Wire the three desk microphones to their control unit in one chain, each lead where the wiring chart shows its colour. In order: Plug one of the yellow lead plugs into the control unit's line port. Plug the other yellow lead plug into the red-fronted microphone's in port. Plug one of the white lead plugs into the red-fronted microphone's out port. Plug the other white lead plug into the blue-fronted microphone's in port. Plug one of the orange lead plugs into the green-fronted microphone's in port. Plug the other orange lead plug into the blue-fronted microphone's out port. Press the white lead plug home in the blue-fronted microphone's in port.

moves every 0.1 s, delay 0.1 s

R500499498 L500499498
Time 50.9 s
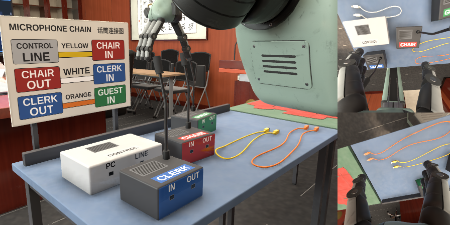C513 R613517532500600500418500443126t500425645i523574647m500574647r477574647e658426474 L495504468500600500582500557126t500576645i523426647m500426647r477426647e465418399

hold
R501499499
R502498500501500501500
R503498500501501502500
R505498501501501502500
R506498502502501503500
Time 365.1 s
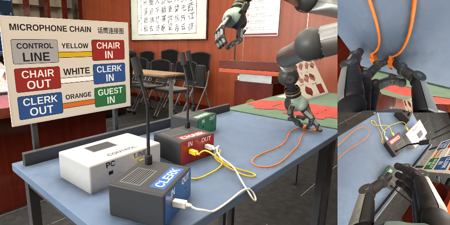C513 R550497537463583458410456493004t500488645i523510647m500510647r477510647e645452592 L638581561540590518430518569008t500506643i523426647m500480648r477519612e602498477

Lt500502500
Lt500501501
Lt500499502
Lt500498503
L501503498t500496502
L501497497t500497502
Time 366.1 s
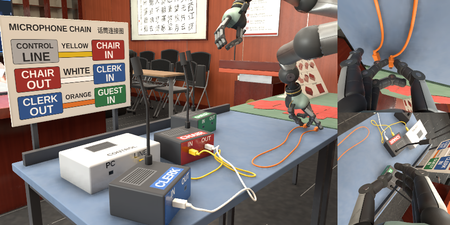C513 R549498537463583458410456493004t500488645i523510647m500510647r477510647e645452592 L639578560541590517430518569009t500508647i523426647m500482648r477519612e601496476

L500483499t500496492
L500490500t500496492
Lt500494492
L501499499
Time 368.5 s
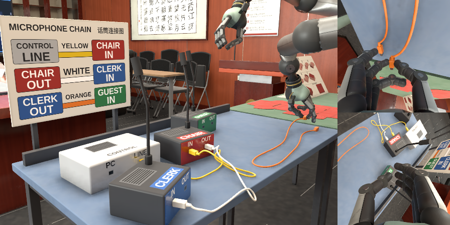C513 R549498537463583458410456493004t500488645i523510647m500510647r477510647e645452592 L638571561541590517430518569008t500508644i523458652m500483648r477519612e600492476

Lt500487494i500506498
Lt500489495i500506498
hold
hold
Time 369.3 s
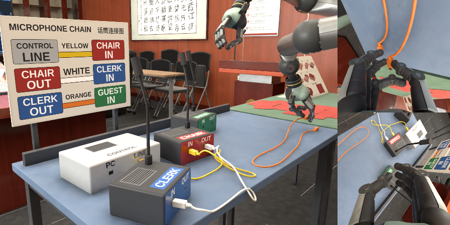C513 R549498537463583458410456493004t500488645i523510647m500510647r477510647e645453592 L638571561541590517430518569007t500503643i523469649m500478649r477519612e600492476

R501515499e498516498 Le498508500
R501516499e498517498 Le498508500
R501515498e498517498 L500499498e498507500
R501512498e498514498 Le499506500
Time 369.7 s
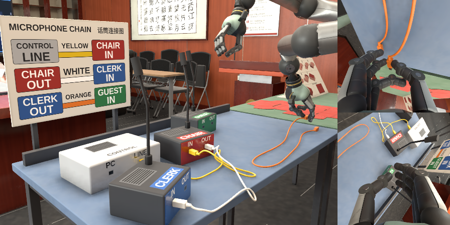C513 R549505537463583458410456493004t500488645i523510647m500510647r477510647e645460592 L638571561541590517430518569007t500503643i523469649m500478649r477519612e599496476

R502508498e499510498 Le499505501
R502504498
R501500499
hold
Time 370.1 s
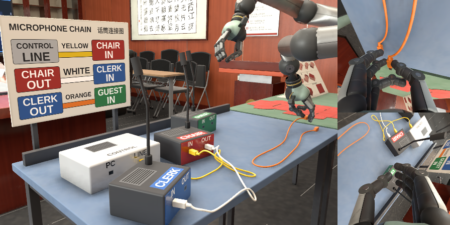C513 R550509537463583458410456493004t500488645i523510647m500510647r477510647e645464592 L638571560541590517430518569007t500503643i523469649m500478649r477519612e599498476

hold
hold
L492499501502498502500e497494496
L481498502504496504500e493487492
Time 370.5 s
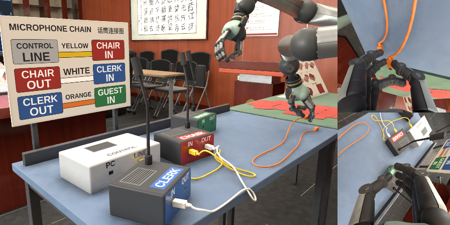C513 R550509537463583458410456493004t500488645i523510647m500510647r477510647e645464592 L638571561540590518430518569007t500503643i523469649m500478649r477519612e599498476

L472495503506493506500
L467495504508491508500
L461496506509490510500
L458496507510489511500
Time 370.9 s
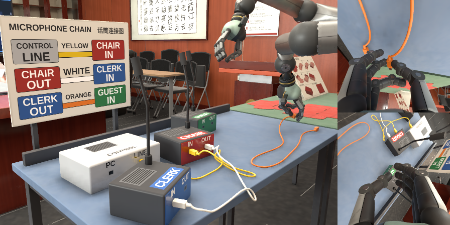C513 R550509537463583458410456493004t500488645i523510647m500510647r477510647e645464592 L625569563528591530421504562007t500503643i523469649m500478649r477519612e595494470

L458496507510489511500e493508480
L460495507510489511500e494508483
L463495504510489512500e494504483
L464494502510490513500
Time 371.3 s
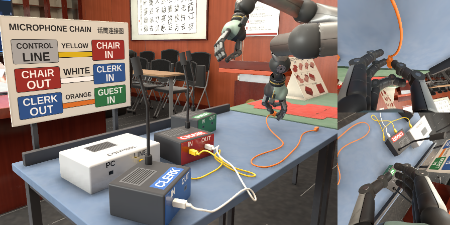C513 R549509537463583458410456493004t500488645i523510647m500510647r477510647e645464592 L606568567507588547413482547007t500502643i523469649m500478649r477519612e592495462

L465493500509490513500
L468493499509491513500
L470493498509491514500
L473493496508491514500
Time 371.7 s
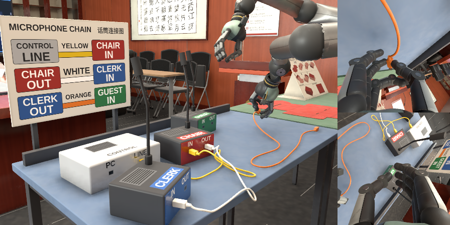C513 R550509537463583458410456493004t500488645i523510647m500510647r477510647e645464592 L590565568484580558414460531007t500502643i523469649m500478649r477519612e589496454

L478493494508491515500
L483493493508491515500
L486491491508491515500
L489490489508492515500
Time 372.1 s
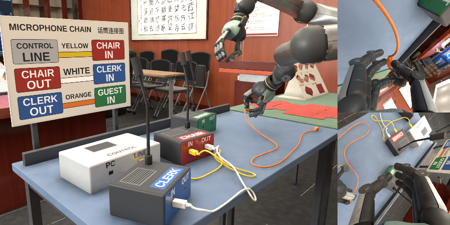C513 R549509537463583458410456493004t500488645i523510647m500510647r477510647e645464592 L580562566460567563421440514007t500502643i523469649m500478649r477519612e588498449

L493491487507491515500
L497493485506490514500
L499494484504489514500
L500495483503488514500
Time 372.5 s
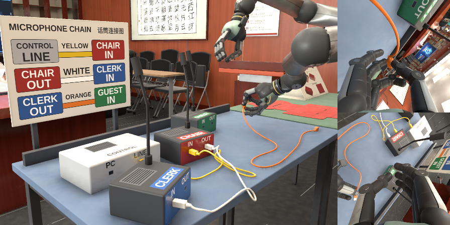C513 R549509537463583458410456493004t500488645i523510647m500510647r477510647e645464592 L576558560438550561436424497007t500502643i523469649m500477649r477519612e588499445

L501497481502488513500
L500498480501487512500
L498501480499485511500
L496502482497485510500
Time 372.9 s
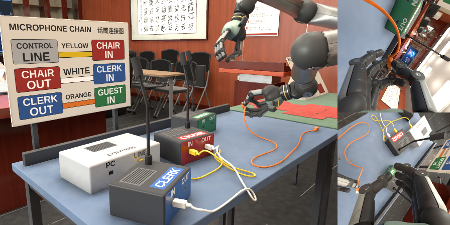C513 R550509537463583458410456493004t500488645i523510647m500510647r477510647e645464592 L576557552420535549452413485007t500502643i523469649m500477649r477519612e589502448

L492503484496484509500
L489502487496484508500
L486502490495484507500
R501501499 L483502491494483505500
